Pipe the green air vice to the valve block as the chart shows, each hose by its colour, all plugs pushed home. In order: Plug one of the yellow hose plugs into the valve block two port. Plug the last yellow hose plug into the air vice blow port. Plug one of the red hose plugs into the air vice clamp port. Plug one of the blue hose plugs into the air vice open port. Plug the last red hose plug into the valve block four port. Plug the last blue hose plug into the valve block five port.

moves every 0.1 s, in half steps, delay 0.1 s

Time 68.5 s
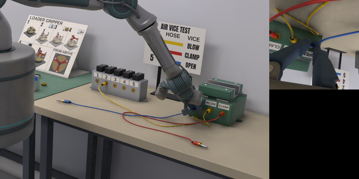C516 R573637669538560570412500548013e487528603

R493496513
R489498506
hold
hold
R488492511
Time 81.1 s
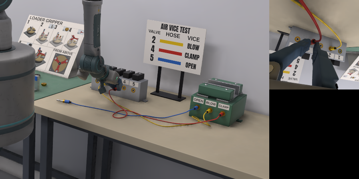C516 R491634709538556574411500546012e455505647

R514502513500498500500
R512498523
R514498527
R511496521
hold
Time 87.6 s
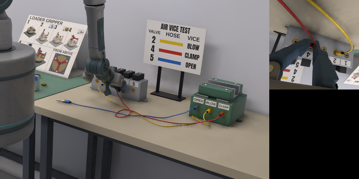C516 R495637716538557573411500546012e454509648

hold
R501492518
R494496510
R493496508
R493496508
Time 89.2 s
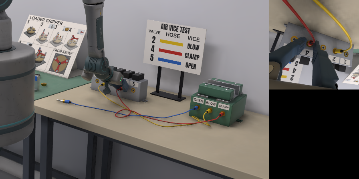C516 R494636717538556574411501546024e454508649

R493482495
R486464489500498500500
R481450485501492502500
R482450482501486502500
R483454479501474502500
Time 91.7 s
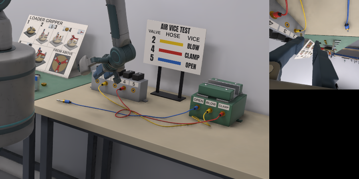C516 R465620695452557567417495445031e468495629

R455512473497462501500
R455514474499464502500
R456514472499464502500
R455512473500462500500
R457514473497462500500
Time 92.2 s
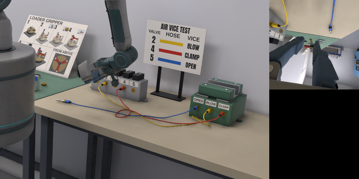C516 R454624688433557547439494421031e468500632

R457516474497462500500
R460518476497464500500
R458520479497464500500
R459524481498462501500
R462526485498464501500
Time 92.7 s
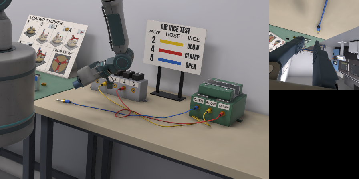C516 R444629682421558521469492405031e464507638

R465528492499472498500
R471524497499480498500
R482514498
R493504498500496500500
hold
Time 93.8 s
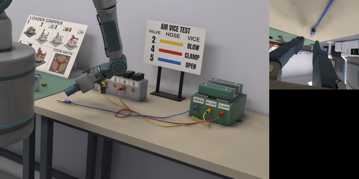C516 R437638680419558508484491402031e461515644

R487530500
R491528505500500500493
R495522506
R497514505
R499506502
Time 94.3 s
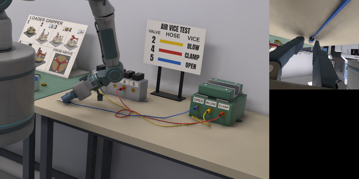C516 R435645681419558507485491402031e460522645

hold
hold
R498500499500500500484
hold
hold
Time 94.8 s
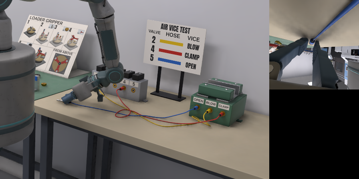C516 R435645681419558508484491402012e460522645

hold
R498500499499500498496
hold
hold
R501484498
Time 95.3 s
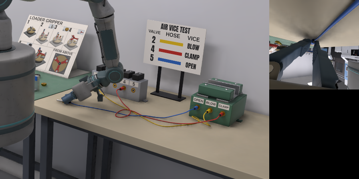C516 R435645681419558508484491402012e460522645

R508468498500502500500
R514454498500512500500
R516450499500522500500
R524454503502532499500
R530462506503536501500
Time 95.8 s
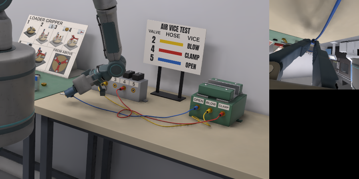C516 R439636682421559519470492405012e463511641

R537472510503538501500
R542480512502538499500
R545486512502540499500
R547490511502540499500
R546492512502540499500
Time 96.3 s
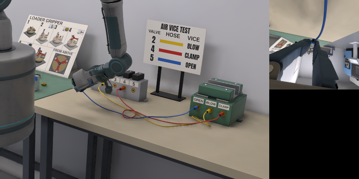C516 R450631685433558546439493421012e468504633

R548492513501540499500
R549494512501540499500
R548496511501540498500
R548498512501540496500
R547496512500540496500
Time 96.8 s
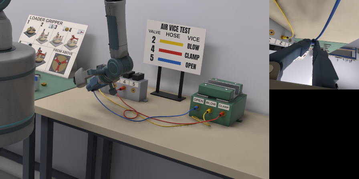C516 R463630688455558567415495447012e471501628

R548496511501538498500
R548496510501538498500
R550498510501540498500
R549496510501540496500
R547498510501540496500
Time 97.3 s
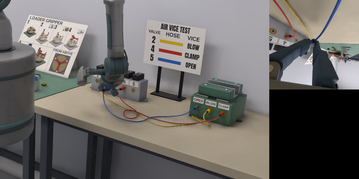C516 R477630691482559579402496480012e471500627

R547498513498540498500
R547498514498540498500
R548498515500540498500
R545500514500540496500
R544502517500540496500
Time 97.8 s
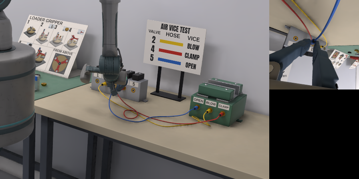C516 R490630695511559580401498515012e468499631

R543504520499540496500
R539506523500538498500
R532506525499530498500
R524506527499520498500
R513502518
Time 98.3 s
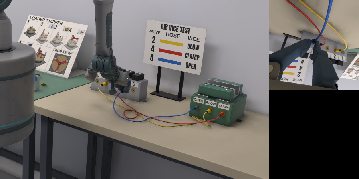C516 R499633701534559573410500543012e463502639

hold
hold
hold
R503506501500504500500
R509512505500506500500
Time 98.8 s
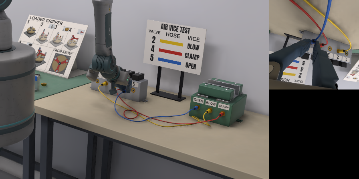C516 R500633702536559572410500545012e462502639

R512510510
R512500514
R514496522
R515496528
R510498519
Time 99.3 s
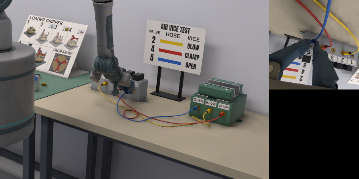C516 R504635707537560571411500546012e462505641

hold
hold
R499496503
R499496503502500499510
R498496501502500499508
hold
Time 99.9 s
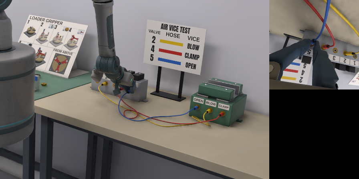C516 R505635708537559572411500546014e461506641

hold
R496500497
R490506494
R485514492
R487512493
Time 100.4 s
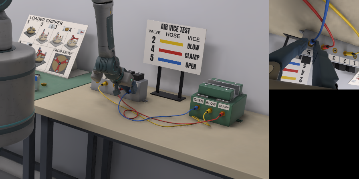C516 R504636708537559572411500546020e461507642

R495506496
R499500498
hold
R497496499500500500480
hold
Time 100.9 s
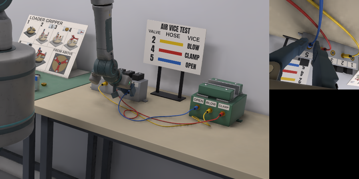C516 R503638707537559572411500546020e461508642

hold
hold
R492498502
R498496513
R504494525
R511492537
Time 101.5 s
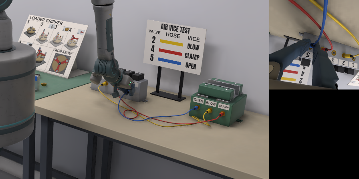C516 R504638707538559571412500547012e461508642

R517492548
R516492546
hold
R499496519
R493498508
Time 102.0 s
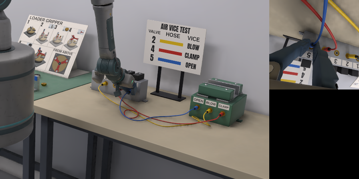C516 R506637710538560571412500547013e461509642

R492498507
hold
hold
R493494508
R493488508
hold
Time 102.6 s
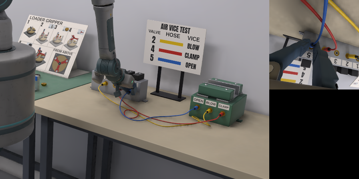C516 R506637710538559571412500547013e461508642

hold
R494488510502498499510
R493488508502498499507
hold
hold
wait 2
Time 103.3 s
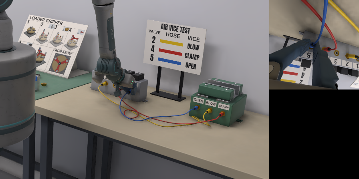C516 R506637710538560571412500547013e461508642

hold
hold
hold
R495500498
R489504492
R490504490
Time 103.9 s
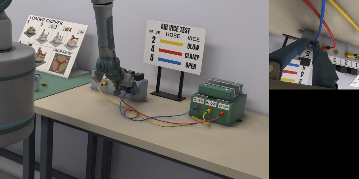C516 R505637710537559571411500546020e461508642

R496500493
hold
hold
R497498499
R497498499500500500480
hold
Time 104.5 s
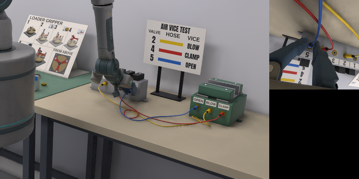C516 R504638709537559572411500546020e461508642

hold
hold
hold
hold
R491496505
R496492514
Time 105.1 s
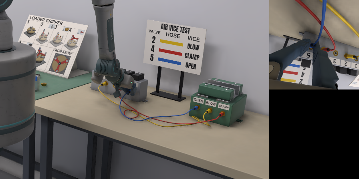C516 R505638709538559571412500547012e461508642

R501492522
R506490531
R508490535
R508490535
R504492523
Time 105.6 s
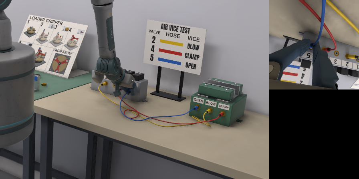C516 R506638710538561570412500548013e461509642

R498494513
R493496508
R492496507
hold
hold
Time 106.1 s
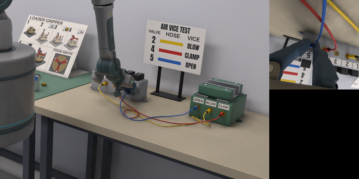C516 R506638710538560571412500547012e461509642

R493492508
R493488508
hold
R493488508
hold
hold
R493488508501498497512
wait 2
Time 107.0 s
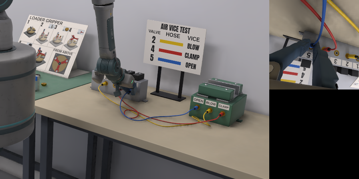C516 R506638710538560570412500547012e461508642

hold
R497494506502498499500
hold
R495486503
R489470497
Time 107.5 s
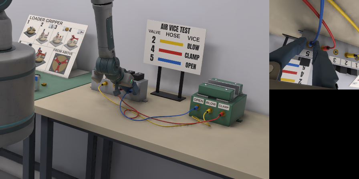C516 R505637710538559571412500547025e460507642

R484446486500500500540
R482426469500504500540
R484414452500508500540
R485414435498510501540
R490416421498512501540
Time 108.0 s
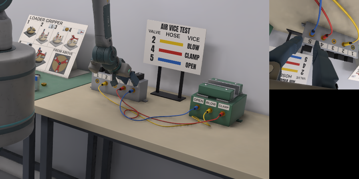C516 R501621703540559570413500550061e457488638

R493420413498514501525
R495426412497514502500
R494432418497514502500
R496442430498512501500
R496456446500508500500
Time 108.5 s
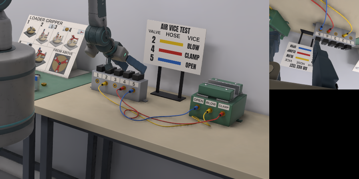C516 R500602682547561563420500559090e454468626

R499472466500504500500
R501486484
hold
R497498500
hold
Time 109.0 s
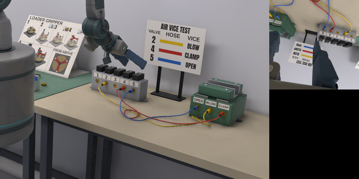C516 R500597676548561562421500561090e453464622

hold
hold
hold
R496496498
hold
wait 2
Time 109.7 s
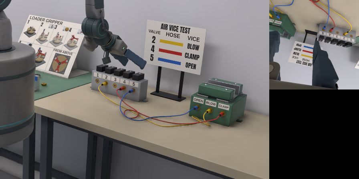C516 R500597676549561562421500561090e453464622

hold
hold
hold
hold
hold
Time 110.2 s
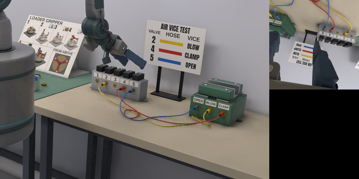C516 R500597676549561562421500561090e453464622

hold
hold
hold
hold
hold
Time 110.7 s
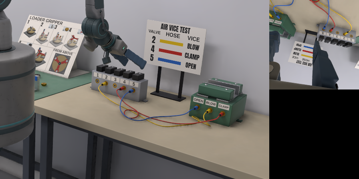C516 R500597676549561562421500561090e453464622

done
